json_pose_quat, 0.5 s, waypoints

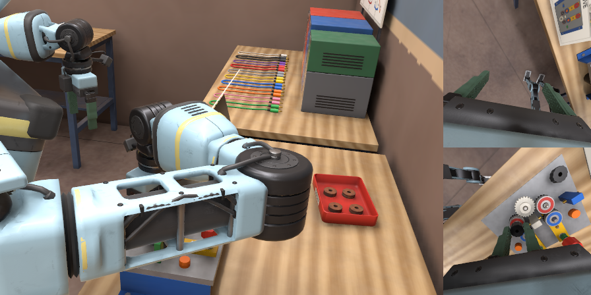R 393 -15 134, 0 0 -100, 95 30 0, 26. L 412 381 208, 0 0 -100, 0 -100 0, 110. Base. Camera 29 -636 654, 58 68 -45, 78 -62 6
{"right": {"position": [0.393, -0.015, 0.134], "rotation": [0.001, 0.592, 0.806, 0.000], "gripper": 0.026}, "left": {"position": [0.412, 0.381, 0.208], "rotation": [0.000, 1.000, 0.000, 0.000], "gripper": 0.110}, "base": [0.000, 0.000, 0.000]}

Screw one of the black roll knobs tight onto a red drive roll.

{"right": {"position": [0.392, -0.015, 0.131], "rotation": [0.001, 0.914, 0.407, 0.000], "gripper": 0.000}}
